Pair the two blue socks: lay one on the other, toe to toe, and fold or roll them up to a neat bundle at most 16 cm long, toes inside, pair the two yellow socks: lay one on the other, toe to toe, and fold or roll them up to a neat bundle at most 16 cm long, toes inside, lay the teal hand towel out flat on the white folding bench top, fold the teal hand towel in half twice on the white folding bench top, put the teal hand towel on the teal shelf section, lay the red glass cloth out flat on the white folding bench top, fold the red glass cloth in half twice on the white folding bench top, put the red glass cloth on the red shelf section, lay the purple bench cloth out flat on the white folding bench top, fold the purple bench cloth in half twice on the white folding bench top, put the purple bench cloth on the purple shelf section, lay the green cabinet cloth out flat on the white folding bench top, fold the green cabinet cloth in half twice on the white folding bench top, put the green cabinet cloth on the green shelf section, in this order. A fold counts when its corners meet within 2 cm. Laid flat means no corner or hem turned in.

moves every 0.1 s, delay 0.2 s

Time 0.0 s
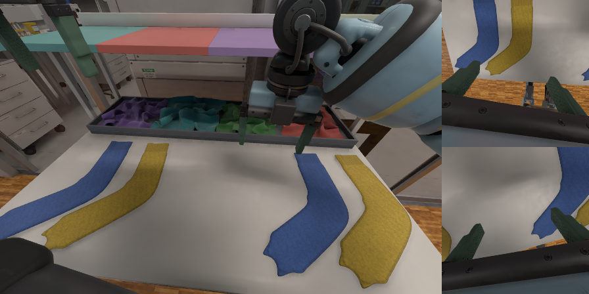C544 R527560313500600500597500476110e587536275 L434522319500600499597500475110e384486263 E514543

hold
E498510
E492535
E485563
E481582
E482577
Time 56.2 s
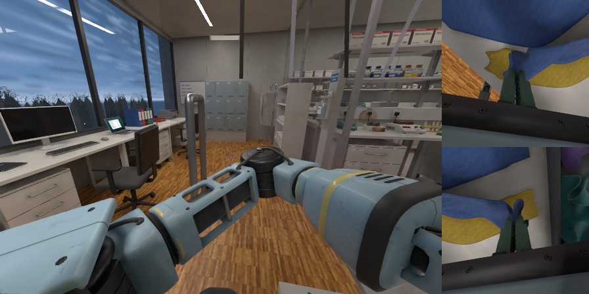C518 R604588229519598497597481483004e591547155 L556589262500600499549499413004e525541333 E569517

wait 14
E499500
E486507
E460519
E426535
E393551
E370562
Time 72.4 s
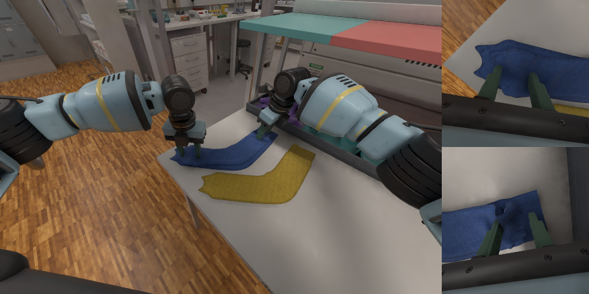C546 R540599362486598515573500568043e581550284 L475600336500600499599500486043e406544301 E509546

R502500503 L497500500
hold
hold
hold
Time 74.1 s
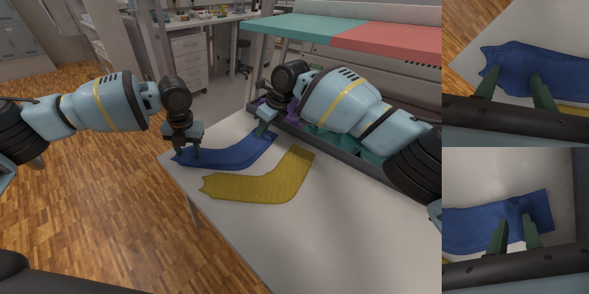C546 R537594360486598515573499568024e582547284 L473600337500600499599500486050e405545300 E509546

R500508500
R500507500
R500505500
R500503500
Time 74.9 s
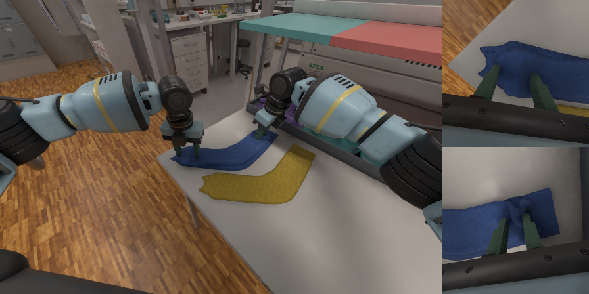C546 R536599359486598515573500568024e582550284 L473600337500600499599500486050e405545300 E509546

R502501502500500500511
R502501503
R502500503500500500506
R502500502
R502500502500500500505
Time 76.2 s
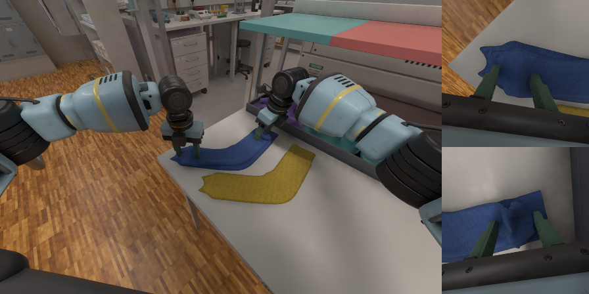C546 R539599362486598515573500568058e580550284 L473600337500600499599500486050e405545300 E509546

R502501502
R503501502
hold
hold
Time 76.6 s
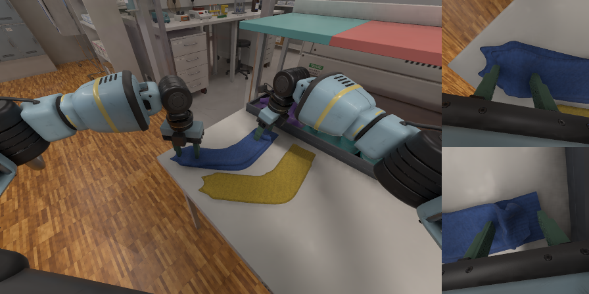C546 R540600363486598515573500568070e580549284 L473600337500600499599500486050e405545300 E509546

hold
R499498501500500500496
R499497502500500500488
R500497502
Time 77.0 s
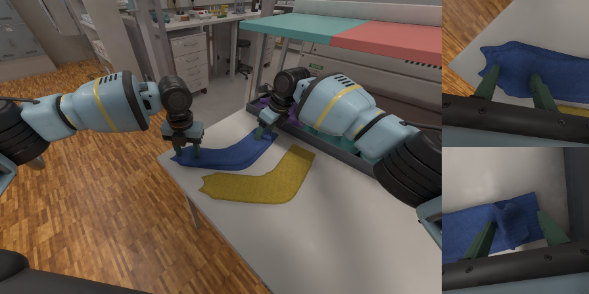C546 R541600363486598515573500568070e579549284 L473600337500600499599500486050e405545300 E509546

R501499502500500500493
R503500503
R504500505501500499492
R505500506
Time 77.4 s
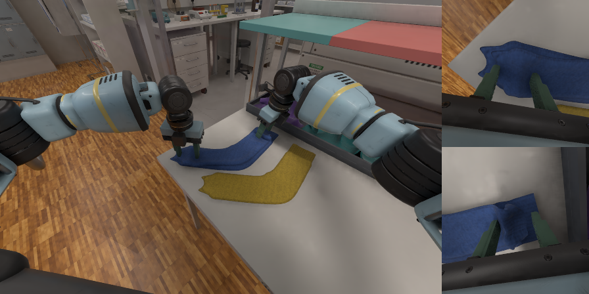C546 R541599364486598515573500568051e578549285 L473600337500600499599500486050e405545300 E509546

R506500506502500499492
R507500506502500499500
R507500506502500499493
R506501506502500498500
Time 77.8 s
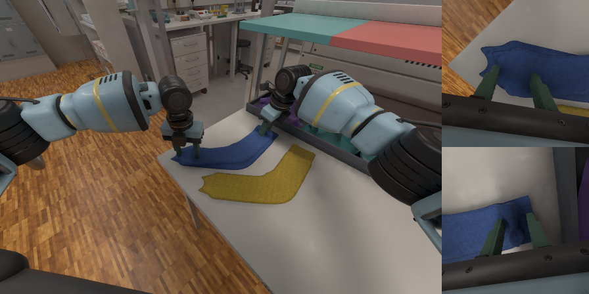C546 R543599366487598516573498568035e577548285 L473600337500600499599500486050e405545300 E509546

R505501505502500498492
R504500504502500498500
R503499502502501498500
R503496499502501497500
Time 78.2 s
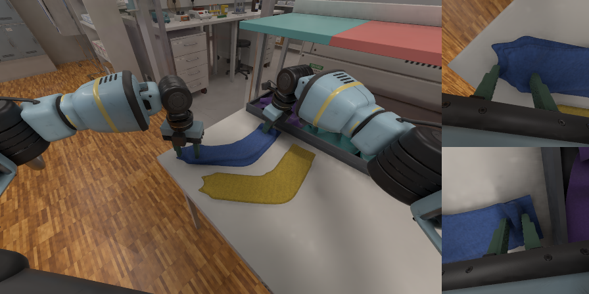C546 R545599369489598519573495568020e577548285 L473600337500600499599500486050e405545300 E509546

R503493496503500495505
R503490492503500495500
R503488488501501496509
R504487480e523491494
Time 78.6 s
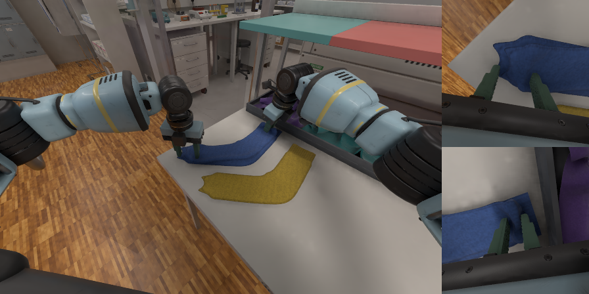C546 R547597368494597523573488567021e579547284 L473600337500600499599500486050e405545300 E509546

R503487472498501500505
R505488462496502502500
R504489455495502504505
R503490452495501504500
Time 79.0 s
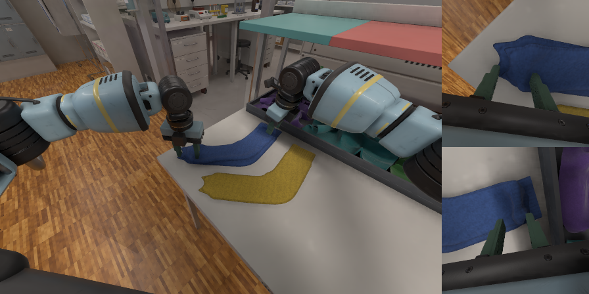C546 R548592360498597523574485566035e589545282 L473600337500600499599500486050e405545300 E509546

R502490453495500503505e531498483
R500491457495500502500e525496485 Le500498501
R498492458496500502505e521498486
R496491459496500502500e518498487
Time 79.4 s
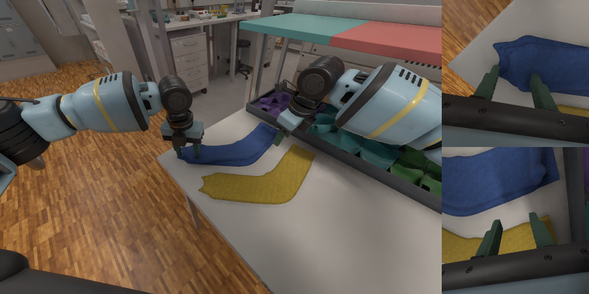C546 R549587341494598518575493565045e604544274 L473600337500600499599500486050e405545300 E509546

R496492460496500502505
R496493464
R496493468498500501505
R496496476498499501500
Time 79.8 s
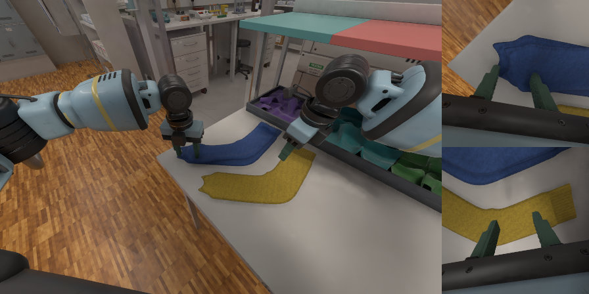C546 R548583323492599513576498565055e612543268 L473599336500600499599500486050e405543300 E509546

R497498484498499501500
R498499492
R500499498499500500500
R500500500
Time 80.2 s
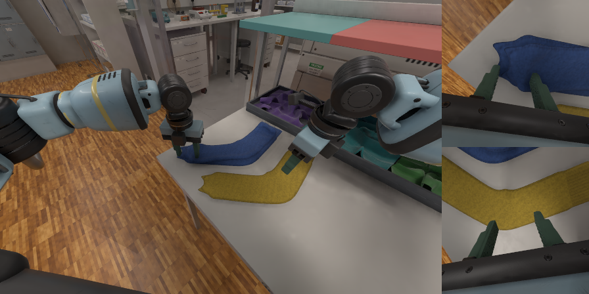C546 R547581312491599511575500566060e616543265 L473599336500600499599500486050e405543300 E509546

hold
hold
hold
L501502500500500500494
L503504500500500500488
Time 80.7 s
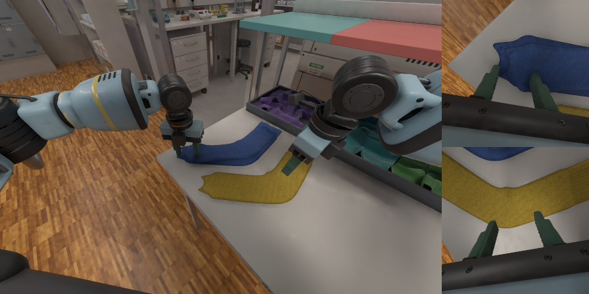C546 R547581312491599510575500566060e616543265 L473599336500600499599500486050e405543300 E509546

L504503499
L503501499500500500492
L503501499
L503501500500500500494
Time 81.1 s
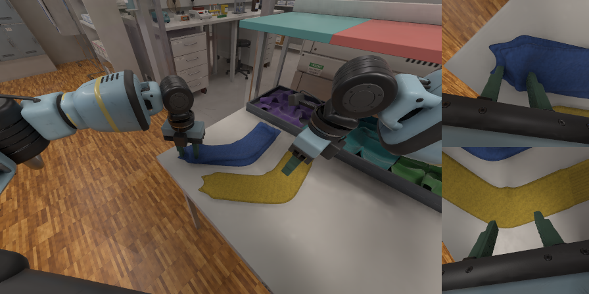C546 R547581312491599510575500566060e616543265 L474600336500600499599500486032e406544301 E509546

L504501500
L503501500500500500494
L503501499
L503501499500499500493
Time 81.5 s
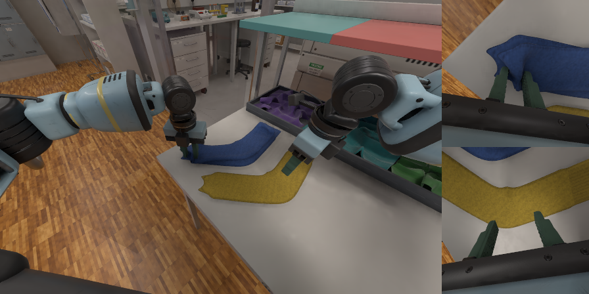C546 R547581312491599510575500566060e616543265 L476600336500600499599499486019e407544301 E509546

L503501499
L503501500500500500496
L503501500
L503501500
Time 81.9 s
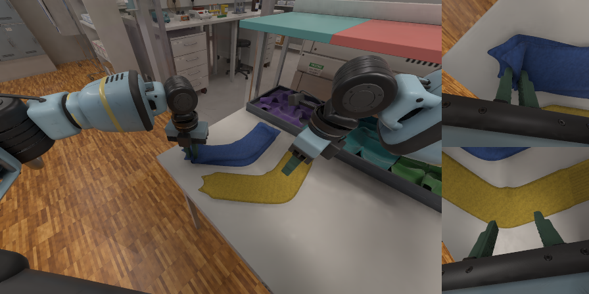C546 R547581312491599510575500566060e616543265 L477600336501600500599499487007e408544301 E509546

L503501499
L503501499
hold
L501501500
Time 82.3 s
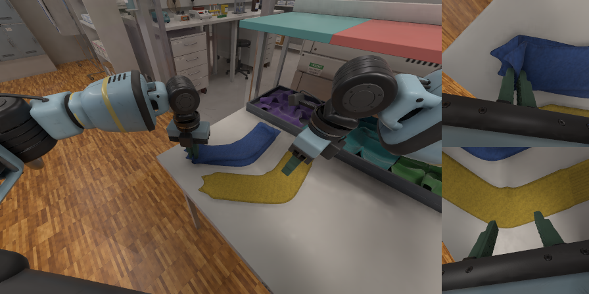C546 R547581312491599510575500566060e616543265 L478600336500600500599499486007e409544302 E509546

L501501500
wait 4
L501497500
L503492501499499500500
L505484502
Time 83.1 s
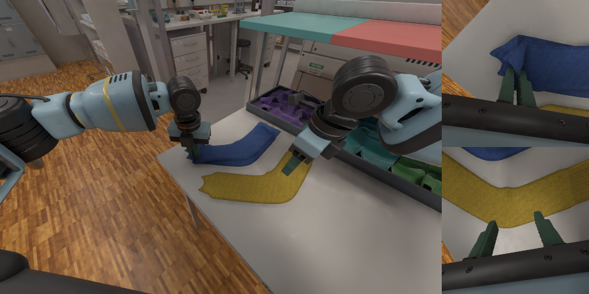C546 R547581312491599510575500566060e616543265 L479600336500600500599499486007e409544302 E509546

L507479503500498500500
L508477504500497501500
L510476505500496501500
L515476507501494499500e515485503
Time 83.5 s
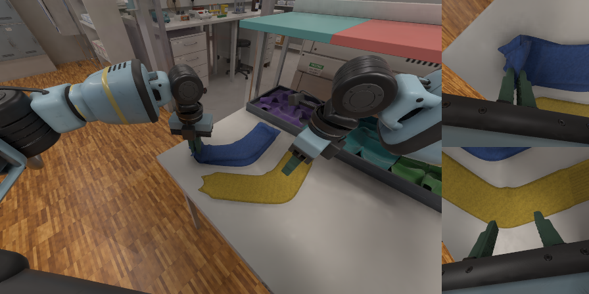C546 R547581312491599510575500566060e616543265 L481593337500600499599500489007e411541303 E509546

L521475510502491498500
L526477512503489498500
L528481513503488498500
L529485514503487497500
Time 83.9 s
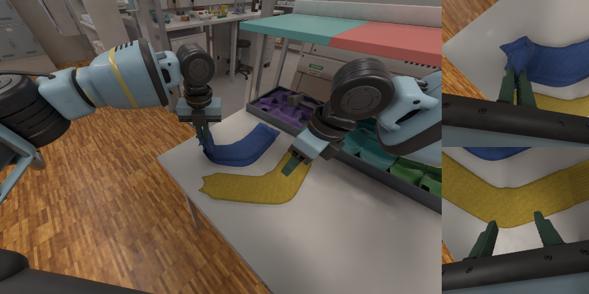C546 R547582312491599510575500566060e616543266 L488583340502600501600498499007e418537304 E509546

L529489513503487496500
L527492513504488496500
L526493512504488496500
L521495510503490497500
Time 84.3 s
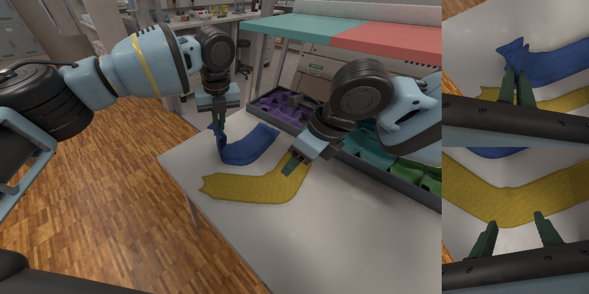C546 R547582312491599510575500566060e616543265 L501577346505600505598494518006e430534306 E509546

L515497507502494498500
L507498503501497499500
L502499501
hold
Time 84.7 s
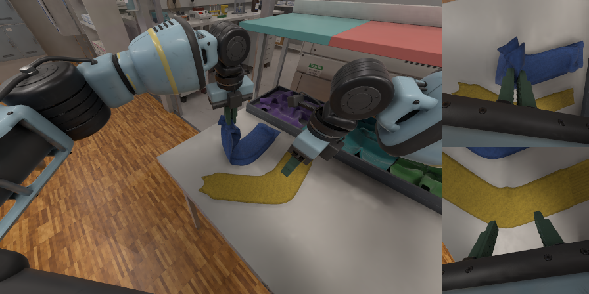C546 R547582312491599510575500566060e616543265 L509575349508599510595489530006e438533306 E509546

hold
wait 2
L505501502501497498500
L512502505502494497500e506498499
L520503508504490495500
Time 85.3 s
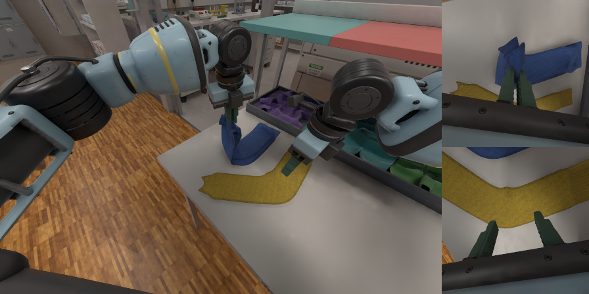C546 R547582312491599510575500566060e616543265 L509575350508599510595489530006e439533306 E509546

L526504511505488494500
L528505513505487493500
L529507513505487492500
L529510513505488492500
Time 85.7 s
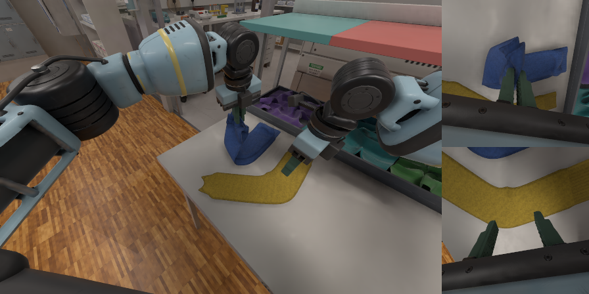C546 R547582312491599510575500566060e616543265 L516576353513598516589481542006e443533305 E509546

L529515513504489493500
L526518512504491493500
L523519511504492494500
L517520508503494495500
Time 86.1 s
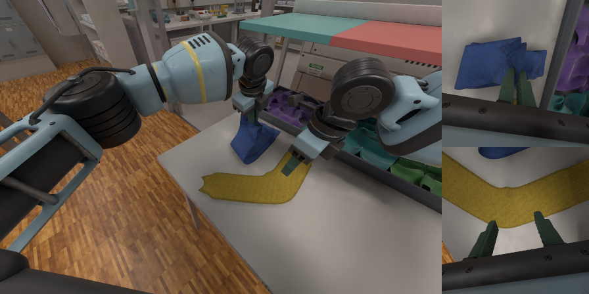C546 R547582312491599510575500566060e616543265 L529581358520595525577469555006e453536304 E509546

L512520505502496496500
L507520504501496497500e505508499
L506517503501497498500
L505513502501498498500
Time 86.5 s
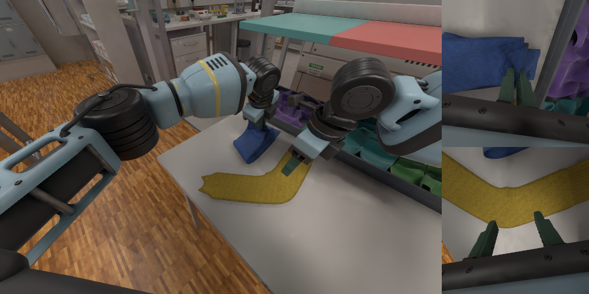C546 R547582312491599510575500566060e616543265 L537589362524592531569461561006e459542303 E509546

L503509501
L501505501500499499500
hold
hold
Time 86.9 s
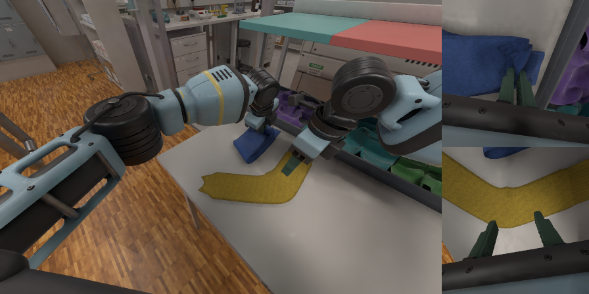C546 R547581312491599510575500566060e616543265 L538595363526591533566459563006e461544302 E509546

L500500499500500500503
hold
L500501500500500501510
hold
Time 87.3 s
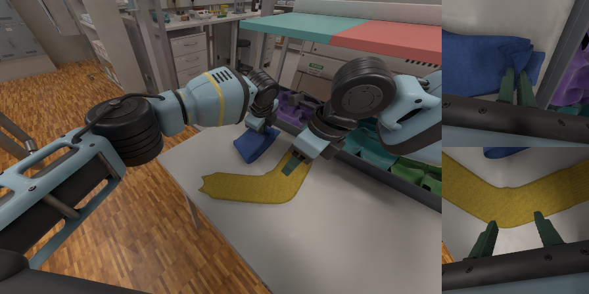C546 R547581312491599510575500566060e616543265 L539595363526591533565459563009e461545302 E509546

L500501500500500500505
L500499500
L499497500500500500507
L499494499
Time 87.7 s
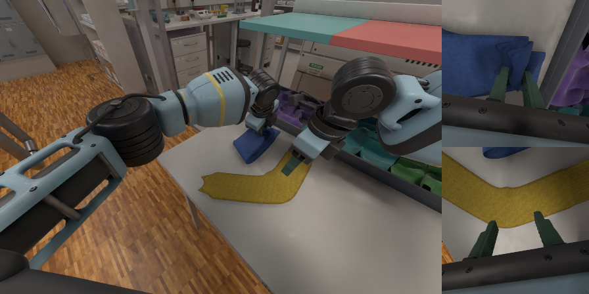C546 R547581312490599510575500566060e616543265 L539596363525591533566459563024e461545302 E509546

L498490498500500500505
L496484495499502501500
L493478492498505503505
L488475489498507506500
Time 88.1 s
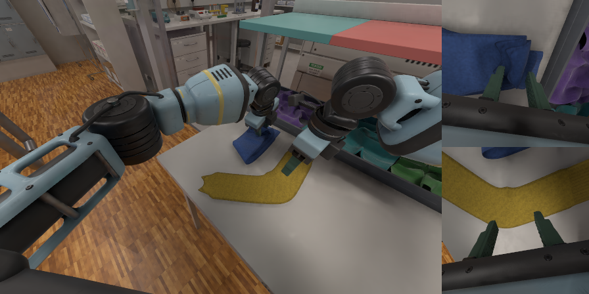C546 R547581312490599510575500566060e616543265 L538593362525591533566459563036e460543302 E509546

L485475486498509507500
L482481482497510507500
L478487479496511507505e479487504
L472491476496513508500
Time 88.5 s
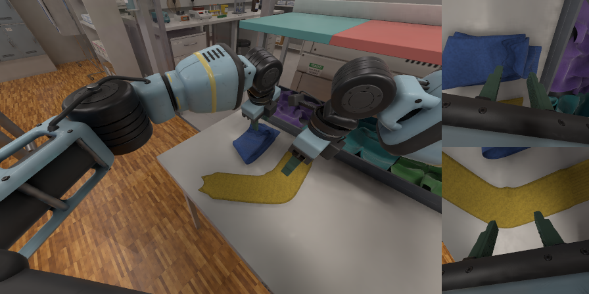C546 R547581312490599510575500566060e616543265 L534583358522593528574466557041e456538303 E509546

L468492473496514508500
L465492470496515507500
L464494469495516508505
L466497471495515507500
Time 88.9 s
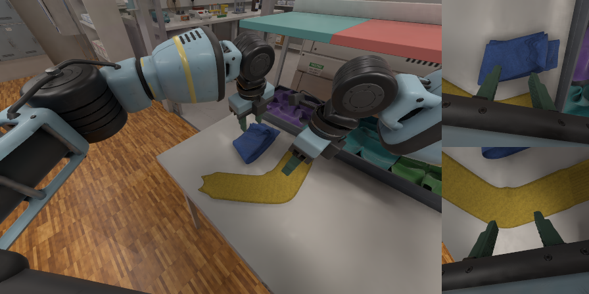C546 R547581312490599510575501566060e616543265 L522578348516597520587477544046e444533305 E509546

L470499473496514506500e471495498
L472501472495515506500
L474502471495515506500
L476504469495515505500
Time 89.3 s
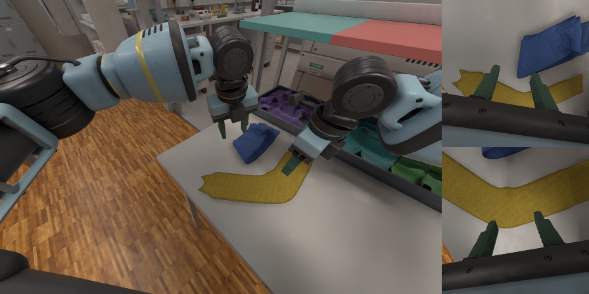C546 R547582312490599510575501566060e616543265 L508576335510599512596488524051e430532305 E509546

L478503468495516504500
L479505469495515504500
L482505472496513504500
L488503479497509503500
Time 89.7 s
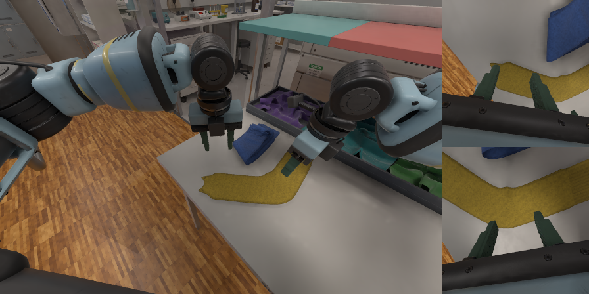C546 R547582312490599510575501566060e616543265 L498578323504600504600496502051e420533304 E509546

L492502486498506502500e494498499
Re500501501 L496501493e497497499
L499500498499501501500
hold
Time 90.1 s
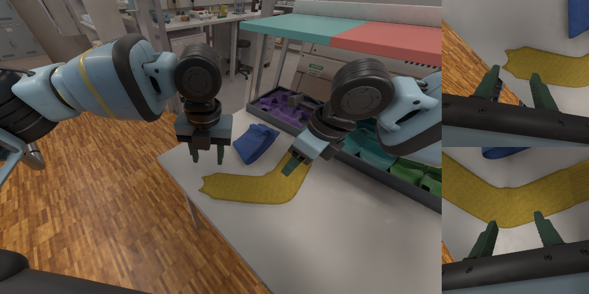C546 R547581312490599510575500566060e616543265 L492578313500600500599500487051e416532303 E509546

hold
hold
hold
R497500503500501499497
